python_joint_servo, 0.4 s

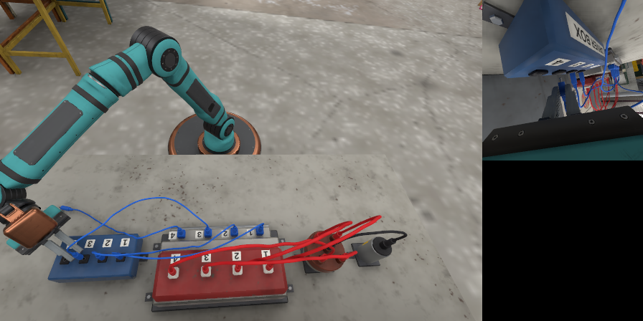R joints 64 24 86 65 88 -112, 597 -623 97, 76 50 -41, -55 84 0, 12. Base. Camera 892 -355 720, -50 32 -81, 44 89 8
arm.servo_j([1.109, 0.427, 1.502, 1.140, 1.528, -1.953])
arm.gripper.move(0.012)
base.move(0.000, 0.000, 0.000)

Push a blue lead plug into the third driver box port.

arm.servo_j([1.109, 0.433, 1.515, 1.137, 1.517, -1.972])
arm.gripper.move(0.000)
